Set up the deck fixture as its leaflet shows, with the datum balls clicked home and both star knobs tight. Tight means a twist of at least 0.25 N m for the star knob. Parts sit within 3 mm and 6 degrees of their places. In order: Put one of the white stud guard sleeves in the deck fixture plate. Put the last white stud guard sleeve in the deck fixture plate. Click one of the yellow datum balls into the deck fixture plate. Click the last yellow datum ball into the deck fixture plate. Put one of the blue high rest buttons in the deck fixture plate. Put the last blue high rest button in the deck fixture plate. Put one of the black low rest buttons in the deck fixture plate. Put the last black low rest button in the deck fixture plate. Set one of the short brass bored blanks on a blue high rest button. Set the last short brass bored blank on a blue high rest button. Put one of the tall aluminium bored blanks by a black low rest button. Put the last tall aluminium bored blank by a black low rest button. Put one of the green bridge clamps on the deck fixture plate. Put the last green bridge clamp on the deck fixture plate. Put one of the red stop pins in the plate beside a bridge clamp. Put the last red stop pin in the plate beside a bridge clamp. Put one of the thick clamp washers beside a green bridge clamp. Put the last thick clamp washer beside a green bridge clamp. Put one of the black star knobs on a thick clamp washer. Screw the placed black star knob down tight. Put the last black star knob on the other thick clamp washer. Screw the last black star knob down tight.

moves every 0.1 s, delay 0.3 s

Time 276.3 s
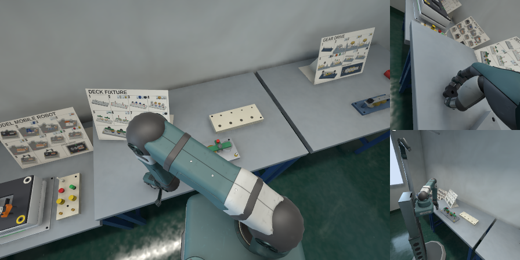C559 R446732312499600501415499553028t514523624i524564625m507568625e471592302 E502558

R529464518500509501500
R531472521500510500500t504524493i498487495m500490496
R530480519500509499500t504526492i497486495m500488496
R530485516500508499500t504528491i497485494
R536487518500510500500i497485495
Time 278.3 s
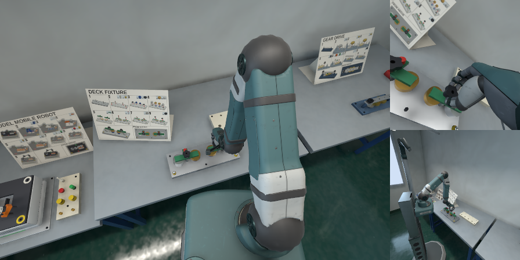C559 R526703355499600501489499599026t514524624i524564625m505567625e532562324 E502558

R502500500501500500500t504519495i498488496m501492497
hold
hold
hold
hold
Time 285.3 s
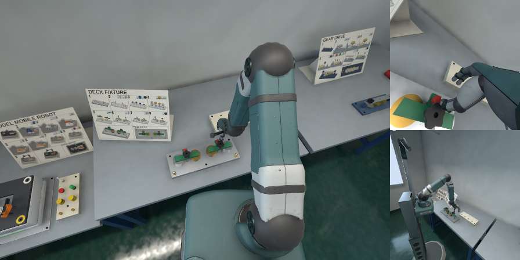C559 R533711371500600493497507600056t521516623i524586626m506586625e539570330 E502558

R500501497t503487500
Rt505490500
Rt506493500
Rt507496500
Rt507498500
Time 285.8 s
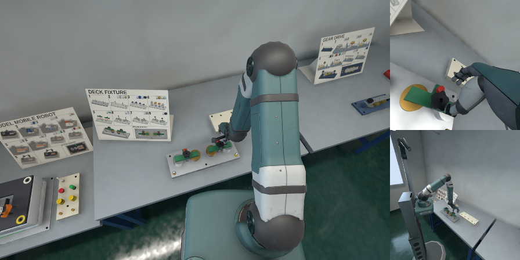C559 R534711365500600493498507600064t509508624i524586626m506586625e539569330 E502558

Rt507499500
Rt507501501
Rt507502501
R498500498500499500500t507504501
R492500493500498500500t508505500
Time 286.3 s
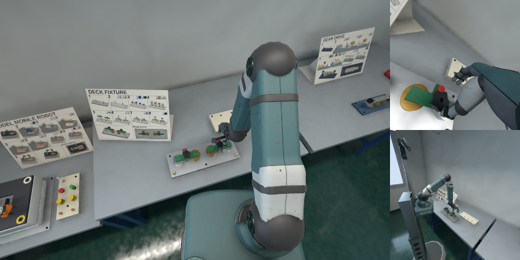C559 R534711365500600493497507600069t512502624i524586626m506586625e539569330 E502558

R486500492500496500500t508505500
R482500497501495500500t508506500
R481500503501496500500t507507500
R484500511500497500500t504508500
R490500516500498500500t502508501
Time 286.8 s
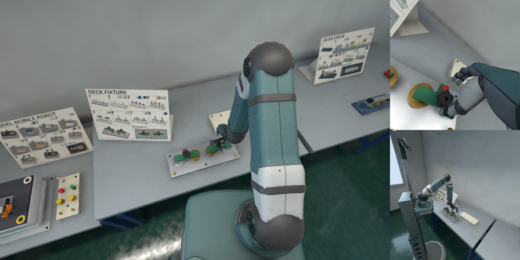C559 R531712363501600493494507600069t514502624i524586626m506586625e536569330 E502558

R497500518500500500500t500507501
R505500517500502500500t498506501
R513500514500504500500t495504500
R518500507500505500500t494500500
R520500500500505500500t496497500
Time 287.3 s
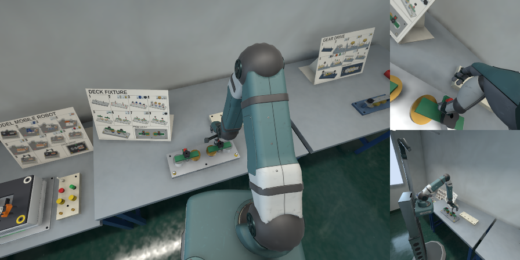C559 R525712368501600493489507599064t522508625i524586626m506586625e533570330 E502558

R518500492500504500500t495494500
R514501485500503500500t495493500
R507501480t495490499
R498501479500499500500t498488499
R490501481500497500500t502487499
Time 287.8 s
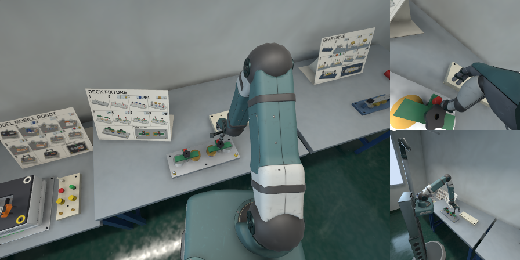C559 R533711371500600493497507600057t518514625i524586626m506586625e538570330 E502558

R483501487500495500500t506489500
R483500494500495500500t509493500
R490500498t509498501
Rt508502501
Rt506504501
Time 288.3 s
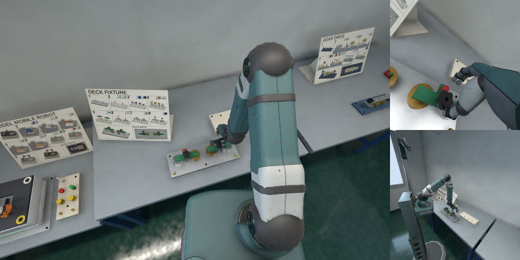C559 R530712363500600493494507600069t508502623i524586626m506586625e536570330 E502558

Rt503506500
Rt501507500
Rt499507500
Rt498506500
Rt497507500
